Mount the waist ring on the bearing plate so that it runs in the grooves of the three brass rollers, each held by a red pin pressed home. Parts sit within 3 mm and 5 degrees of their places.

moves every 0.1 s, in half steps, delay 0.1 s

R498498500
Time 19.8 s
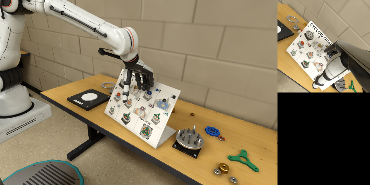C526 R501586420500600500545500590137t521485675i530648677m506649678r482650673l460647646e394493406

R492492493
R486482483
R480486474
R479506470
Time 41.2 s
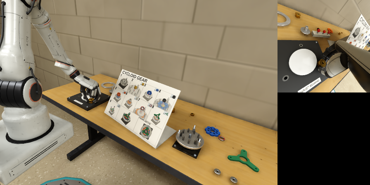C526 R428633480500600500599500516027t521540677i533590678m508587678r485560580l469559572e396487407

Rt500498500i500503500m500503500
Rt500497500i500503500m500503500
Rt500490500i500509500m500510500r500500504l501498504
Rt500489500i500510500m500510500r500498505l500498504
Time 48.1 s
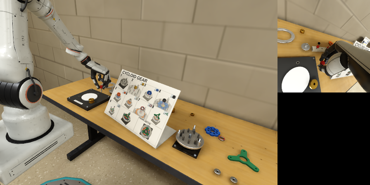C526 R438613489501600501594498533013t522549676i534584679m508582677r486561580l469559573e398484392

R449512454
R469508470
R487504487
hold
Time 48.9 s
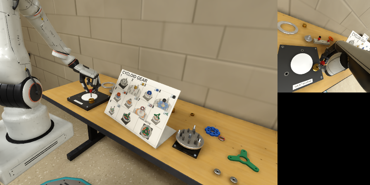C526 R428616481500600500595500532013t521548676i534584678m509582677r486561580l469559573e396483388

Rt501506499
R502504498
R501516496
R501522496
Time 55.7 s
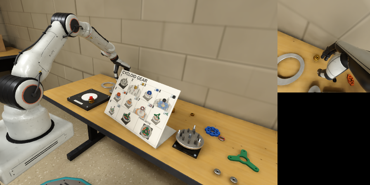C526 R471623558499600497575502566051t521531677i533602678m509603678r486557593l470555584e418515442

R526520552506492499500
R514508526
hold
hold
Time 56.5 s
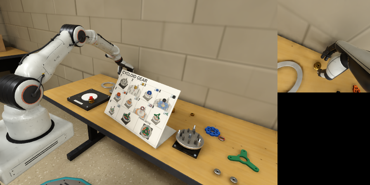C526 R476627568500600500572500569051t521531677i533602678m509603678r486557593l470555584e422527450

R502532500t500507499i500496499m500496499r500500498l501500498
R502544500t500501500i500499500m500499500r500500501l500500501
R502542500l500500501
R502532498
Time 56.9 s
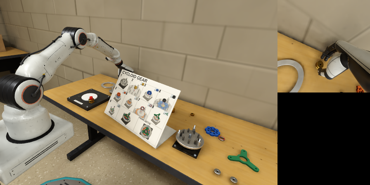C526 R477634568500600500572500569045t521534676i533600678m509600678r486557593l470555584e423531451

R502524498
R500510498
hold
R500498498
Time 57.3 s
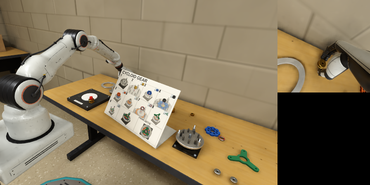C526 R477639568500600500572500569047t521533677i533600678m509601678r486557594l470555585e423533452

hold
Rt500503500i500497500m500497500
Rt500505500i500494500m500494500
Rt500505500
Rt500504500i500494500m500494500
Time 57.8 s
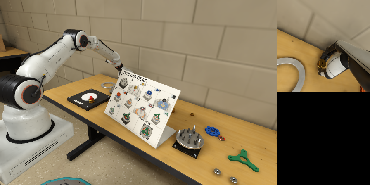C526 R477639568500600500572500569038t521537677i533595678m509596678r486557594l470555585e423533452

Rt500504500i500494500m500494500
Rt500504500i500494500m500494500
Rt500499500i500494500m500494500
Rt500499500i500499500m500494500
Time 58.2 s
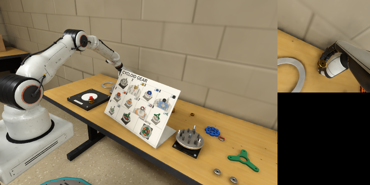C526 R477639568500600500572500569029t521539677i534590679m509589678r486557594l470555585e423533452

Rm500494500
Rm500494499
Rt500505499i500496499m499498499r500500499
Rt500510498i500494499m499498498r500500496l501501497
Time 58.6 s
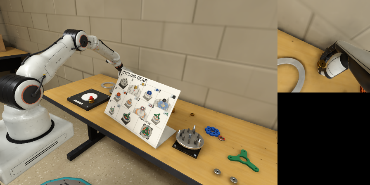C526 R477639568500600500572500569028t521537677i534589678m509584679r486557594l470555585e423533452

Rt501512498i499494499m500497498l501501496
Rt501510498m500497498r500500496
R500494498t501507499i499495499r500500496l501501496
R499476496r500500496
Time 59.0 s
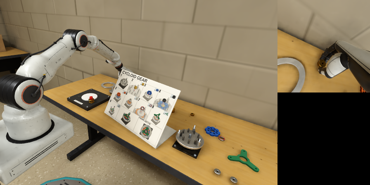C526 R477639568500600500572500569025t521540677i534588679m509585678r486557589l470557580e423533452

R497454495500496500500m500496499r500501496l500501497
R487438487500488500500t501508498r499501496l500500497
R472438475500480500500t501509498i499494498r499501496l500501497
R459444464500472500500t501510498m500496498r500501496l500501497
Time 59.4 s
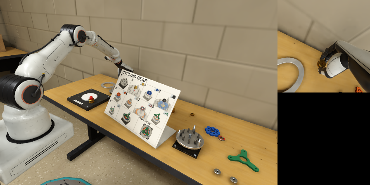C526 R474628566501600500566499575025t521540677i534588679m509584678r486558584l470558576e422524448

R449450456500466502500r500501497l500501497
R446458452498464502500r500502498l500501498
R444464451498464502500r499502498
R439470446498464502500
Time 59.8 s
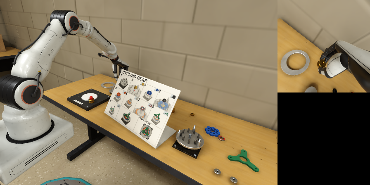C526 R463620558501600500548499588025t521540677i534587678m509584678r486560581l469559573e419513440

R434472441498464502500
R428474436499464504500
R426478434499466504500
R423486431499466504500
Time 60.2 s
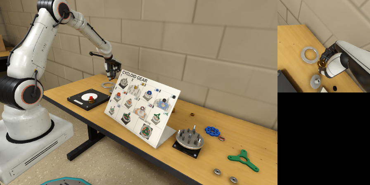C526 R448614545502600501523499597025t521540677i534587678m509584678r485560580l469559573e415501428

R423492429497466503500
R422500425497468503500
R422506423499470504500
R424512425499470504500
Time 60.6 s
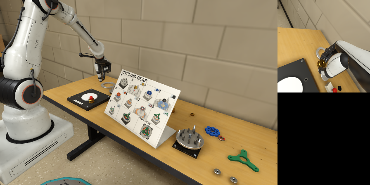C526 R429614528502600501496499600025t521540677i534587678m509584678r485560580l469559573e408491414

R426516424497472503500
R425520422497472503500
R426522424497472505500
R428522426499474504500
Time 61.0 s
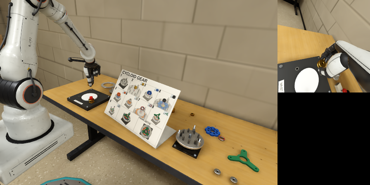C526 R415617515502600501478500598025t521540677i534587678m509584678r485560580l469559573e405488407

R431524427498476502500
R443520437498478502500
R459514456497484503500
R478506476497492503500
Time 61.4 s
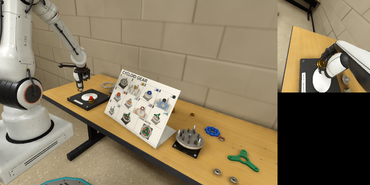C526 R402622501501600501462499592025t521540677i534587678m509584678r485560580l469559573e402486401

R492502492
hold
Rt502509498i499493498r500501499l500500499
R502500500
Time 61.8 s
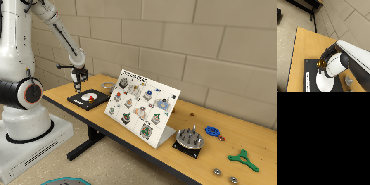C526 R400623499500600500460500592025t521540677i534587678m509584678r486560580l469559573e401485400

R502516502
R503532503
R503540505
R503536503
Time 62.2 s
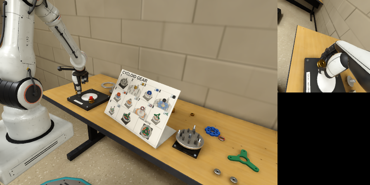C526 R400628500500600499460501592025t521540677i534587678m509584678r486561579l468559572e402487404

R502528500
R502518498
R500506498
hold
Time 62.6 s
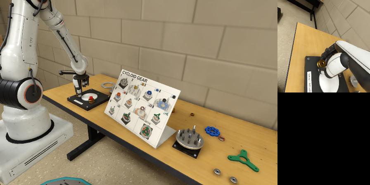C526 R400633501500600500460500592025t521540677i534587678m509584678r486561579l468559572e404489410

R502502498
hold
Rt501507499i499495499m500497499
Rt500502500i499498500m500499500
Rt500499500i500501500m500501500
Rt500499500i500502500m500502500
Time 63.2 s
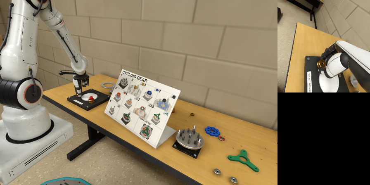C526 R400633501500600500460500592026t521539677i534587678m509584678r486561579l468559572e404489410

Rt500498500i500502500m500503500
Rt500497500i500503500m500503500
Rt500494500i500508500m500507500r500499502l500499502
R500502498t500489500i500514500m500514500
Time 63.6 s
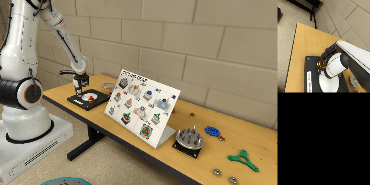C526 R400633501500600500460500592030t521538677i534589678m509587678r486561579l468559572e404489410

Rt500489500i499514500m500514500r500497509l501497507
Rt500491500i499511500m500511500r500498506l501499504
R501498496m500506500r500496506l502498507
R502478498t500503500i500502500m500502500r500499507l501499507
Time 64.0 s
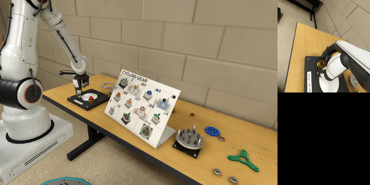C526 R400633501500600500460500592055t521527676i533604678m509602678r486558587l469557578e404489410

R504454499t500506500m500499500
R520432506500508500500t501510499i500497500m500496499r500502501l501500500
R538424512500518500500t500502500i501499500m500498500r500501501l501500501
R555428519500528500500t500501500i501496500m500498500r500500501
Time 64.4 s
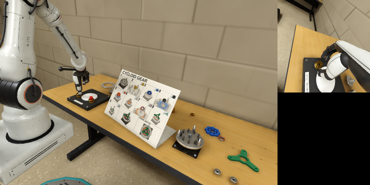C526 R403623502500600500464500593048t522533676i533603678m509601677r486557592l470556583e402486400

R566438522500534500500i501500500m500500501l500500501
R573442525500536500500t500504500i499498500m500498500r500500499l500500498
R575448524500534498500t500499500i500501500m500501500r500500501l501500500
R573454525500534498500t500502500i500498500m500498500r500500499l500500499
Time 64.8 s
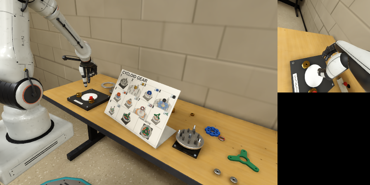C526 R417609507499600501488499599045t522535676i534602678m509600678r486557593l470556584e402484395

R571458525500536498500t500499500m500499500r500500501l500500501
R571462523500536498500t500501500i499500500
R570468521500534498500t500499500i500499500
R570478519500536498500
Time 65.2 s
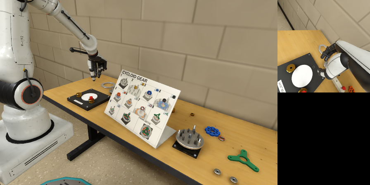C526 R431602511499600500511500599045t522534676i534601678m509599678r486557594l470555584e403484395

R565486518499536496500
R561496515501534496500
R560506511501536496500
R557518508500536498500
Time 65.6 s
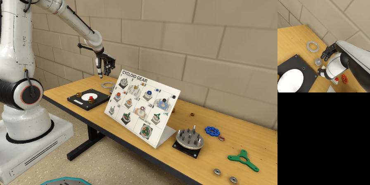C526 R445599515499600500537500593045t522533676i534600678m509599678r486557594l470556585e405485398

R553526507500536498500
R550534503499534496500
R549538501501536496500
R549540501501536496500
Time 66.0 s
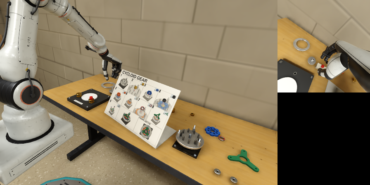C526 R458605517499600500563501578045t522533676i534600678m509599678r486557594l470556585e408488407

R547544500500536498500
R547546500500534498500
R545546498499532496500
R534538499499528496500
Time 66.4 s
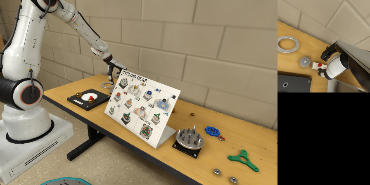C526 R468615517499600500581501559045t522533676i534600678m509599678r486557594l470556585e412493416

R524526499502520498500
R512512499502512498500
R504504499500504498500
hold
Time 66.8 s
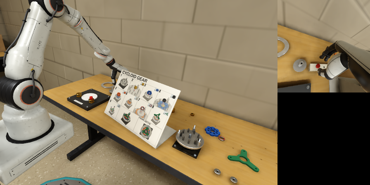C526 R473620517499600501588500548045t522533676i534600678m509599678r486557594l470556585e414495419

hold
R497516495t500502500i500498500m500497500
R494532493t500504500i500496500m500495500
R495542495m500495500
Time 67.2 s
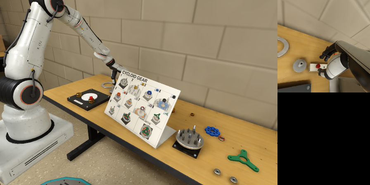C526 R473622516500600500588500548043t522534676i534599678m509597678r486557594l470556585e414496421

R497536497t500504500i500496500m500495500
R499526496t500503500i500496500
R500516498t500503500i500496500
R500508498t499500500i499500500
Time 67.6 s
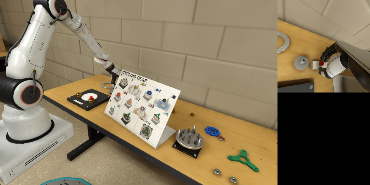C526 R472629516500600500588500548032t522539676i534593678m509592678r486557594l470556585e415498424

Rt500504499i499499500m500497499r500500498l500500498
Rt500499500i500501500m500499500r499500500l501500500
Rt500503500i500498500m500499500r500500499l500500499
Rt500500501m500499501r500500501l500500501
Rt500506500i500493500m500496500
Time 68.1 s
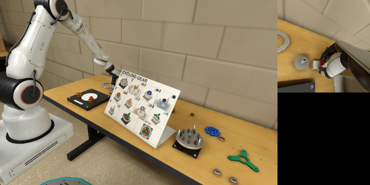C526 R472630516500600500588500548029t522541676i533592678m509590678r486557593l470556584e415498424

Rt500509500i501491500m500495500
Rt500505500i500496500m500495500
Rt500503500i500496500m500496500
Rt500501499i499499499m500500499
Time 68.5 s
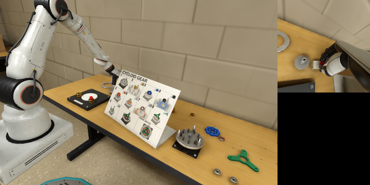C526 R472630516500600500588500548017t521547677i534585678m509585678r486557594l469556585e415498424

Rt501505498i499497499m500499499r500501497l501500497
Rt501509497i499496498m500498498r500500496l501501496
Rt501508498r500500496
Ri499494498r500500496l501501496
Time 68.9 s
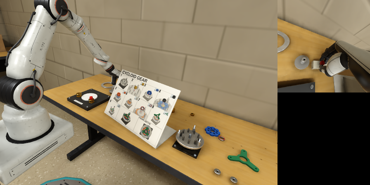C526 R472630516500600500588500548014t521549676i533585678m509583677r486557591l470556582e415498424

R502494498r500500496
R500478498r500501496l501501497
R500458498r500501496l500501497
R498446498
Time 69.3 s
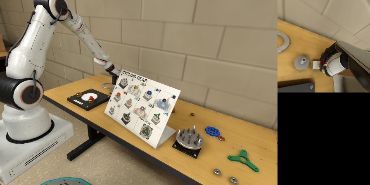C526 R472628516500600500588500548013t521549676i533585678m509582676r486557586l470557578e415497423

R493442495r500501496l500501497
R465446489
R433450482r499501497l500501497
R409466477
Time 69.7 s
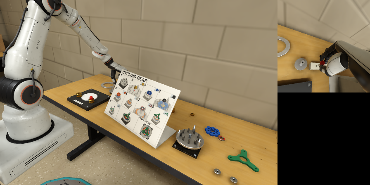C526 R469617516500600500588500548013t521549676i533585678m509582676r486559582l470559574e411493416

R398482473r499502498
R395496472
R394500472
R395504472
